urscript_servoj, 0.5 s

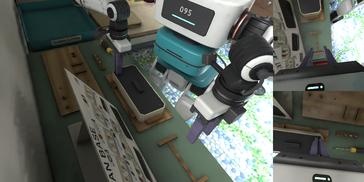R joints 82 41 -77 124 -91 99 -77, 352 -136 59, 0 0 -100, -33 -94 0, 8. L joints 106 56 -89 103 102 -102 -61, 443 281 155, 0 0 -100, -94 33 0, 45. Torso joints 280. Base. Camera 765 289 583, -54 -40 -74, -67 74 9
servoj([1.4354, 0.7095, -1.3473, 2.1725, -1.5806, 1.7353, -1.3525]) # right
rq_move(239) # right
servoj([1.8489, 0.9752, -1.5545, 1.7950, 1.7789, -1.7749, -1.0641]) # left
rq_move(165) # left
set_torso([0.280])
set_base([0.000, 0.000, 0.0000])

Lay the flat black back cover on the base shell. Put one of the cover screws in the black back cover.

rq_move(209) # right
